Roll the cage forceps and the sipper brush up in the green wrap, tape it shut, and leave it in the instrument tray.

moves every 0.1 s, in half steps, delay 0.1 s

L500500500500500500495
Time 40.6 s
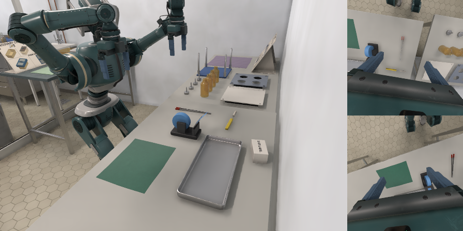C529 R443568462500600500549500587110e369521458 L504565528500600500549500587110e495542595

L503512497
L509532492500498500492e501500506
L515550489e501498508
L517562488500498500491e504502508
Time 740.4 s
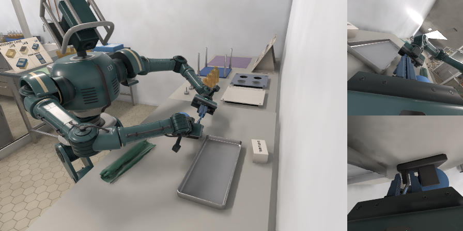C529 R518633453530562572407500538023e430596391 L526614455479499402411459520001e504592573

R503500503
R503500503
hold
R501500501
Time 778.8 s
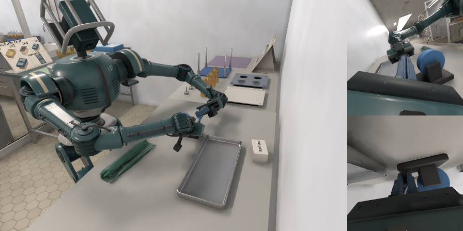C529 R519633454529562573407500537012e431596392 L521615459442489419428554544001e510601561

L503496494513494520500
L504496496513492520500
L503496494515492522500
L503496494512492522500
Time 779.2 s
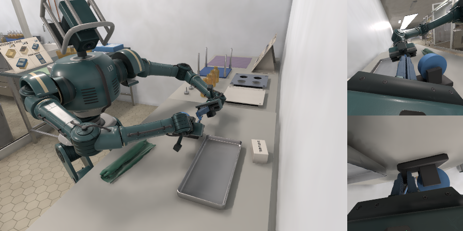C529 R519633454529562573407500538012e431596392 L522614458448489416419539545001e509599564

L502496496512494522500
L503496497513494520500
L503496497513494520500
L503498497513492520500
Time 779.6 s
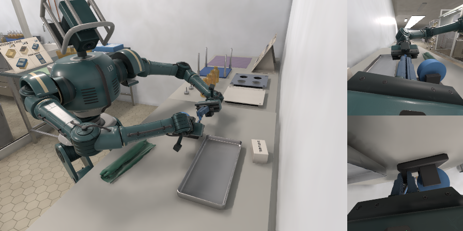C529 R519633454529562573407500538012e431596392 L523613457453489412413521544001e508598566

L503498497513492520500
L504496496513492523500
L504498496512494525500
L506500497510494526500
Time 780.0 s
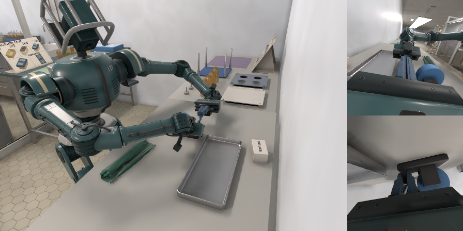C529 R519633454529562573407500538012e431596392 L524613457460491409408503540001e507596568

L506500497510494526500
L504502496511494527500
L504502496513494529500
L504502496511492527500
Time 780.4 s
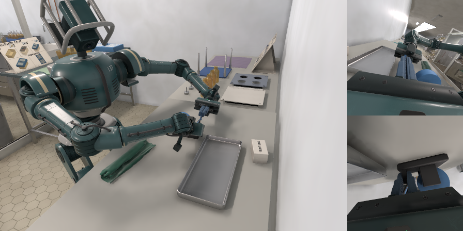C529 R519633454529562573407500538012e431596392 L525613456465491407408482536001e507596569

L504500496511492527500
L504502496511494527500
L507502496511494527500
L506502497511494527500e500486503
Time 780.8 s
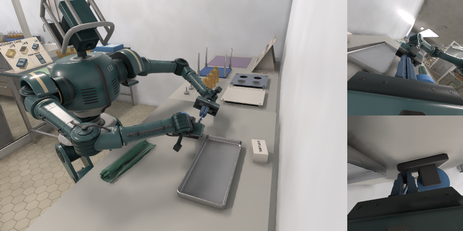C529 R519633454529562573407500538012e431596392 L527614455473493404413459528001e506595570

L504500496511494527500
L506500495511492527500
L506502495511492527500
L506502497510494526500
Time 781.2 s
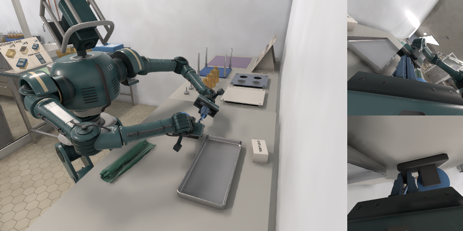C529 R519633454529562573407500538012e431596392 L528615455479496402422440520001e506592571

L506502497510494526500
L504502496510494526500
L503500497506496516500
L500498497503498506500
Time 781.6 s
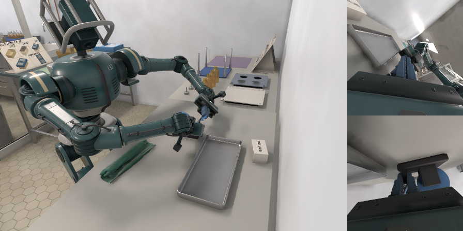C529 R519633454530562573407500538012e431596392 L529615454482499402433427513001e506591572

L500498497
hold
hold
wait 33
R499500499500500500515
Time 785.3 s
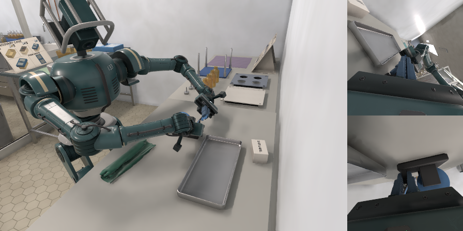C529 R519633454530562573407500538012e431596392 L529616454483500402433426512001e505591572

R499500499500500500510
hold
hold
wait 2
R495492488
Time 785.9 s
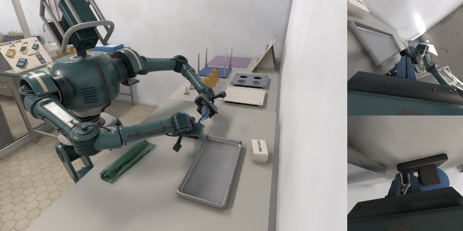C529 R519633454530562573407500538022e431596392 L529615454483500402433426512001e505591572

R491486478
R488480475
R488482478
R488482475
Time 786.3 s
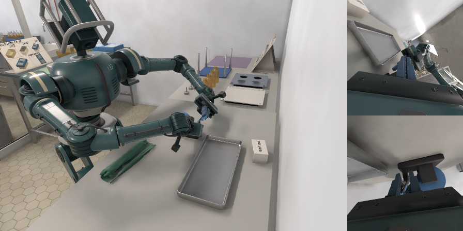C529 R517630450530562573407500538022e428594388 L529615454483500402433426512001e505591572

R491482476500500500496
R500486479
R509490486500500500496
R515494489
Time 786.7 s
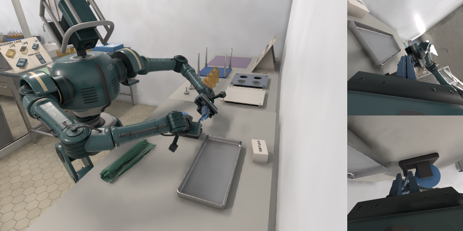C529 R516627445530562572407500538014e427593387 L529615454483500402433427512001e505591572

R515494489500498500496
R513494488
R515494489
R515494489
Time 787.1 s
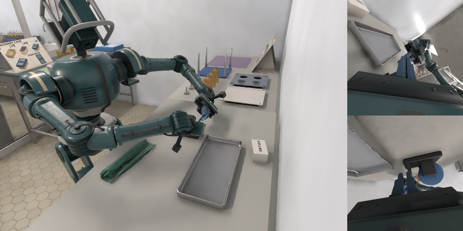C529 R519626443529562573407500537009e429592389 L529615454483500402433426512001e505591572

R513494488
hold
R503500497500502500503
R500500500500502500503
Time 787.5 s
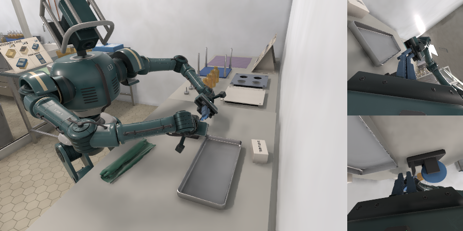C529 R521625441529562573407500537009e430592390 L529615454483500402433426512001e505591572

R500502500500500500496
hold
hold
hold
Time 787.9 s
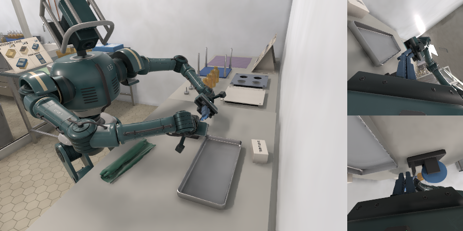C529 R521625441529562573407500537006e430592391 L529615454483500402433426512001e505591572

R497494500493496498503
R494488500485490495504
R493484501480488493500
R490486501482488495500e503468497
